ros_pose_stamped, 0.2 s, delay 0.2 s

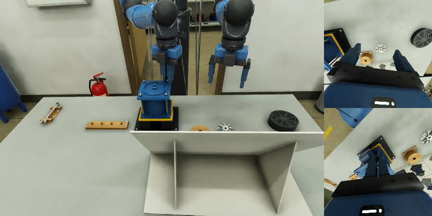R 418 -32 164, 0 0 -100, 45 89 0, 10. L 460 171 169, 0 0 -100, 34 94 0, 94. Camera 1042 -4 525, -78 -7 -63, -5 100 -6
right_pose: {position: {x: 0.4180, y: -0.0324, z: 0.1644}, orientation: {x: 0.233, y: 0.973, z: -0.002, w: 0.000}}
right_gripper: {position: 0.0097}
left_pose: {position: {x: 0.4598, y: 0.1707, z: 0.1691}, orientation: {x: -0.171, y: -0.985, z: 0.000, w: 0.000}}
left_gripper: {position: 0.0940}

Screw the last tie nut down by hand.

right_pose: {position: {x: 0.4206, y: -0.0294, z: 0.1635}, orientation: {x: 0.417, y: 0.909, z: 0.001, w: -0.001}}
right_gripper: {position: 0.0090}
left_pose: {position: {x: 0.4594, y: 0.1711, z: 0.1691}, orientation: {x: -0.171, y: -0.985, z: 0.000, w: 0.000}}
